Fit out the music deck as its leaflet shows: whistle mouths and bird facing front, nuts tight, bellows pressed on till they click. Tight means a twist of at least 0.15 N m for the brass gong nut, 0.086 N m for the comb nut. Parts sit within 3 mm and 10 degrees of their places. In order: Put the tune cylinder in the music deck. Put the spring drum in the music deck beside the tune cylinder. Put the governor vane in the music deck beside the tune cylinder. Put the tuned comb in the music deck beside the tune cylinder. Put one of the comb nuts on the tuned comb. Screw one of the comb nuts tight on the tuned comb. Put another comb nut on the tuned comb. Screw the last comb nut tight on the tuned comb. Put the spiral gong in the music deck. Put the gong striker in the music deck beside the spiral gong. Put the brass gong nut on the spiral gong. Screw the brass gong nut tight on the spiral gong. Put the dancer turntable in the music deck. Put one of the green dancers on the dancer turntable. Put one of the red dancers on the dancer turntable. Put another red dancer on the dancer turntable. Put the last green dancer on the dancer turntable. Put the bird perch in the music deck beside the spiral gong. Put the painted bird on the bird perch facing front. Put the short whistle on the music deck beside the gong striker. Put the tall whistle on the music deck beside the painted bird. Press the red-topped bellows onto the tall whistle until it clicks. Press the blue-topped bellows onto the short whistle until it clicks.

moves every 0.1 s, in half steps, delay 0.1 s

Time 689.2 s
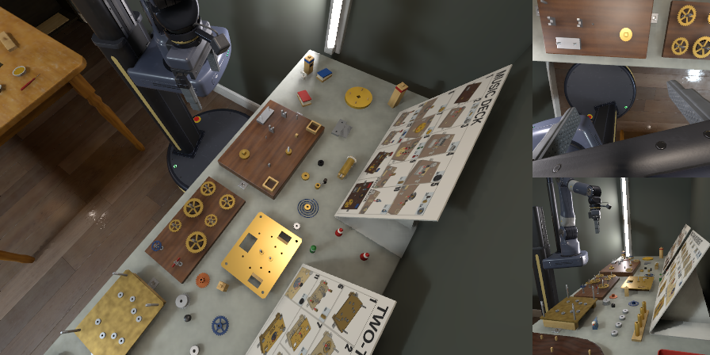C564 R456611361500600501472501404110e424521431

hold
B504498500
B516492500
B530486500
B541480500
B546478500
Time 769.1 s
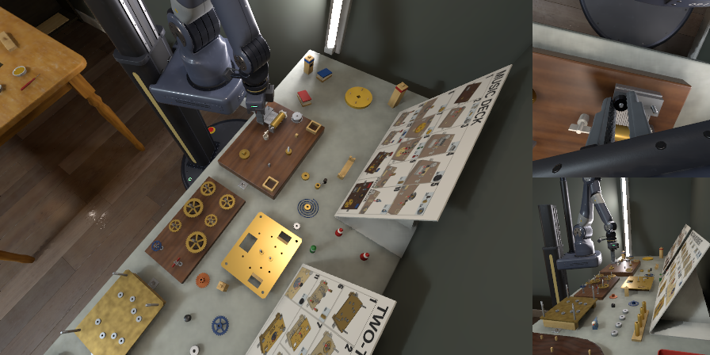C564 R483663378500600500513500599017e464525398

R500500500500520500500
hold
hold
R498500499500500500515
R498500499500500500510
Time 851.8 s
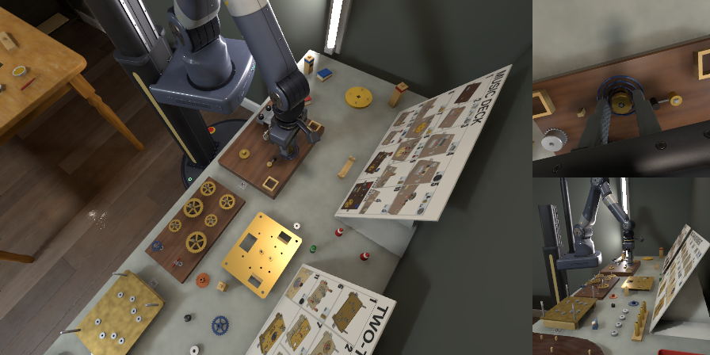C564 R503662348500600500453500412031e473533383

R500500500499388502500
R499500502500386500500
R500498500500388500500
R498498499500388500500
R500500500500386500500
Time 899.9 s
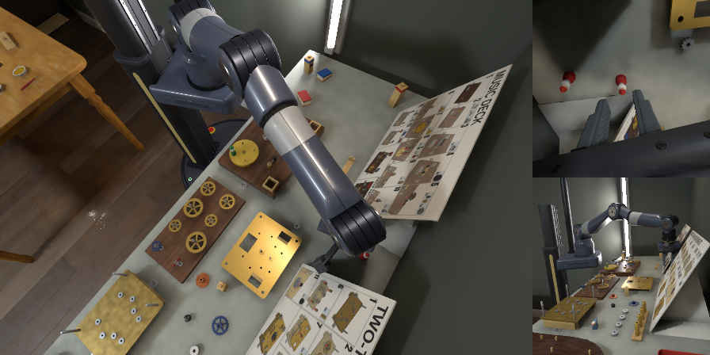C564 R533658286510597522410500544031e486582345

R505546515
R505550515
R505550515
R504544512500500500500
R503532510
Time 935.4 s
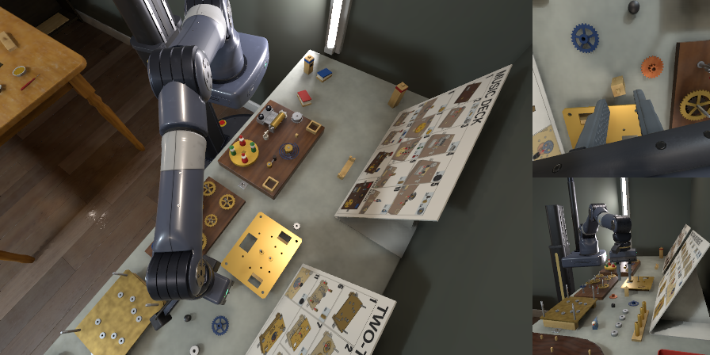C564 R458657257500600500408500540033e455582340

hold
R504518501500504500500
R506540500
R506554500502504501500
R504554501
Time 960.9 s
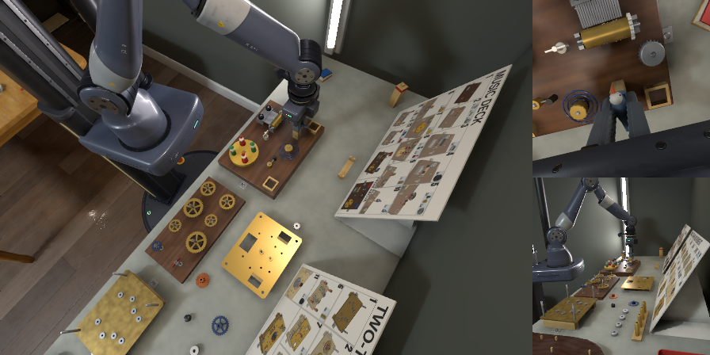C564 R511656362497600503558500582016e452539363

hold
R498498499
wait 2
R499502497
R501506498
R501508498
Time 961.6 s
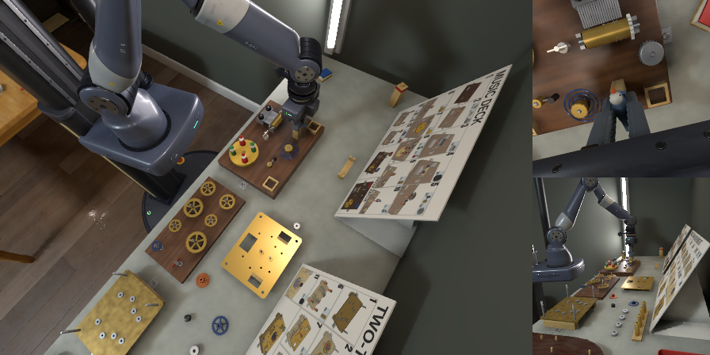C564 R511656362497600503558500582016e451539363

R498508499
R498508499
R498512499
R498498499
hold
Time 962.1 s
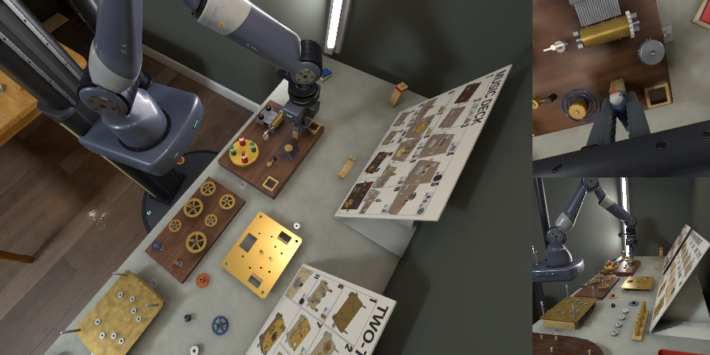C564 R511657362497600503558500582016e452540363

R498500499
hold
hold
hold
R498494499
R498490499
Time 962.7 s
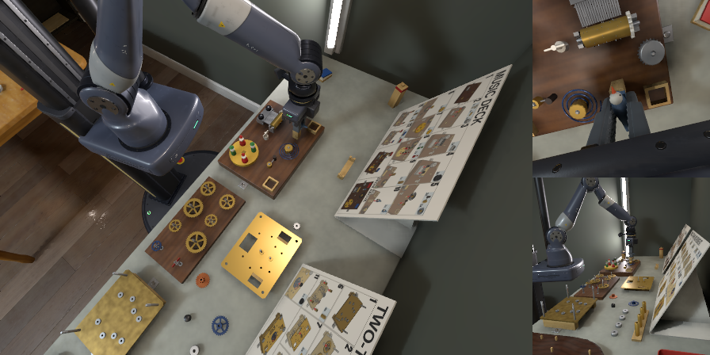C564 R511657362497600503558500582016e452539363

hold
R498496499
hold
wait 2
R496502500502500501500
R492506504
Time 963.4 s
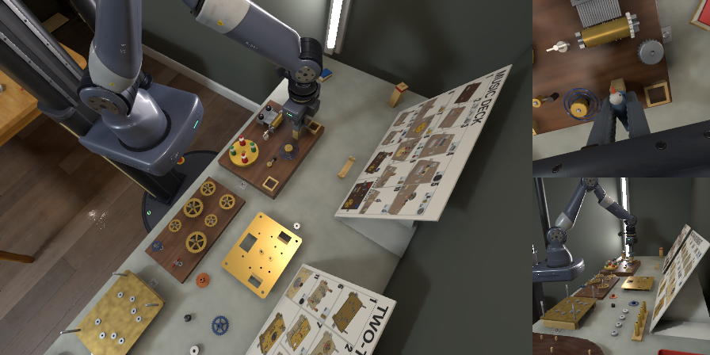C564 R511656362497600503558500582016e451539363

R493508502
R496508500
R498508499
R498512499
R498498499
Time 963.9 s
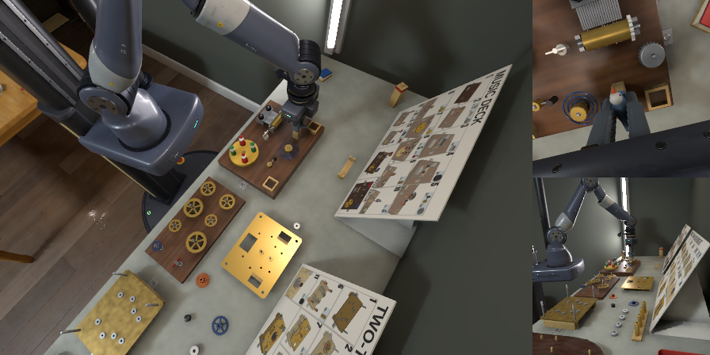C564 R510657362497600503558499582016e452539363

hold
R498500499
hold
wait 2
R498494499
R498492499
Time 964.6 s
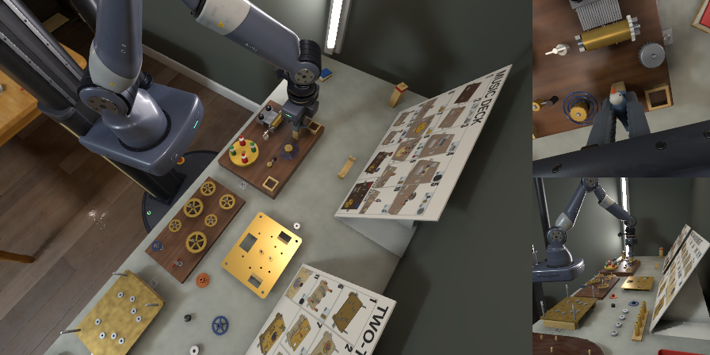C564 R510657362497600503558499582016e452539363

R498492499
hold
hold
hold
R497502497
R498506495499502497500
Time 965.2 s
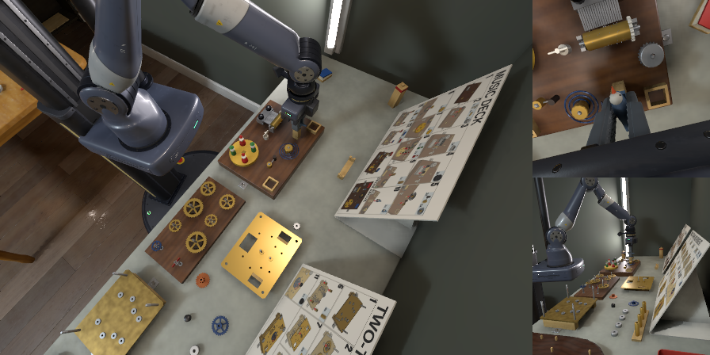C564 R510656362497600503558499582016e451539363

R498508495
R497508497498502499500
R499508497
R498508499
R498506499
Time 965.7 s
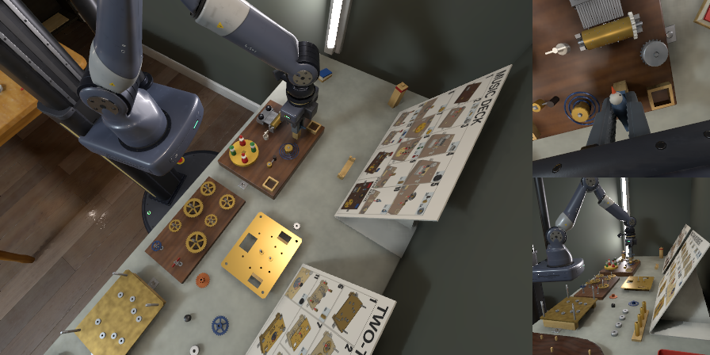C564 R510658362498600502559500581016e452539363

hold
hold
R498498499
hold
hold
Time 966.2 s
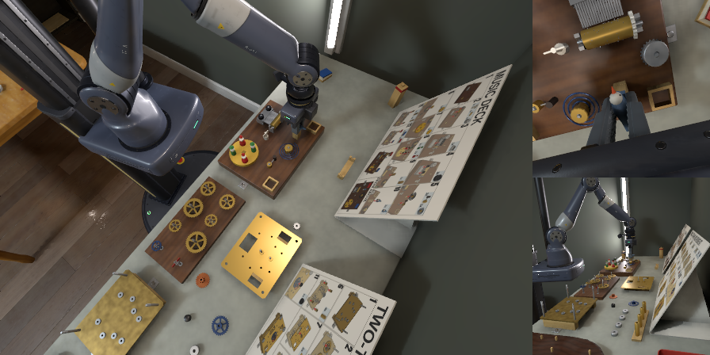C564 R510658362498600502559500581016e452540363

hold
R498500499500500500514
R498500499500500500510
hold
hold
hold
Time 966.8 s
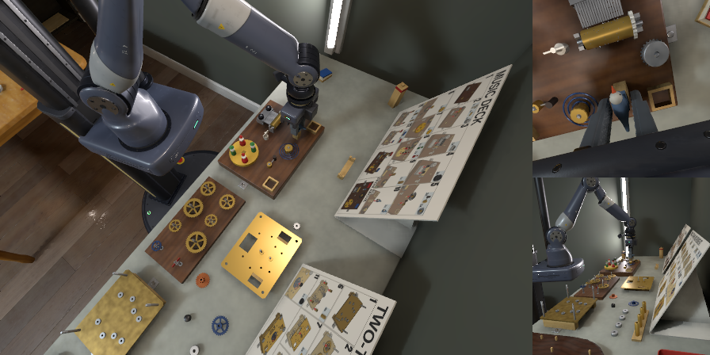C564 R510659362497600502559500581026e452540363

hold
R498480499
R498462499
R499452504
R500452513500500500513
R506460541500502500500
R513472573500506500500
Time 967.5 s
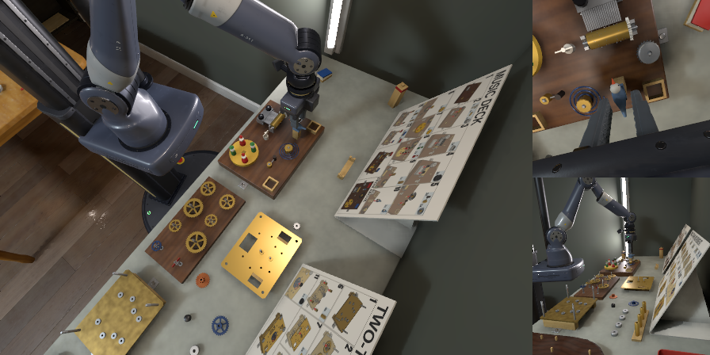C564 R510650363498600502559500581031e447536364

R517486602500508500500
R520494618501510498500
R524498626499510497500
R523500628498512499500
R521500627500512500500
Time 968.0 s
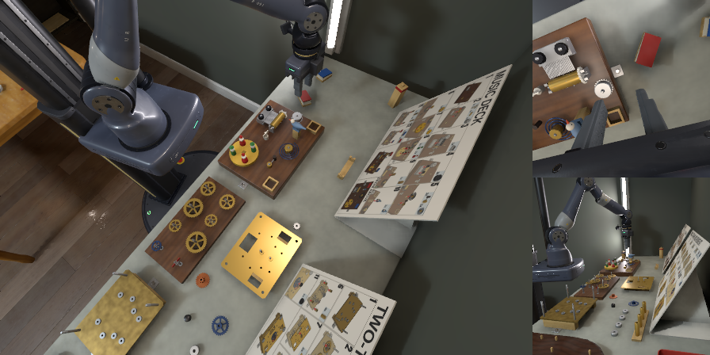C564 R516646390499600501565500576039e449538377

R521498627501512498500
R522500625501512498500
R521502621501510498500
R519512605503508499500
R512524581503506499500
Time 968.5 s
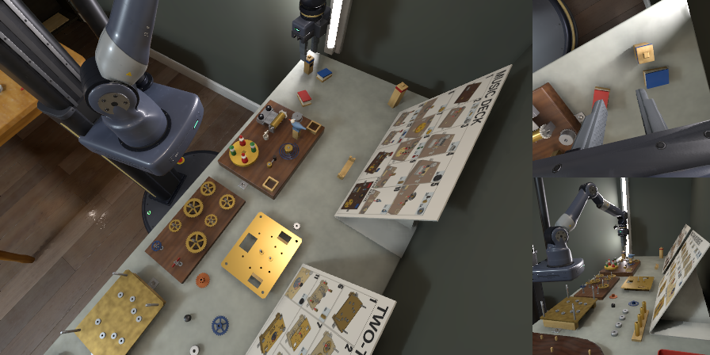C564 R522646422499600500572501569039e455548394

R507534543
R503534514501502498500
R500522500
hold
hold
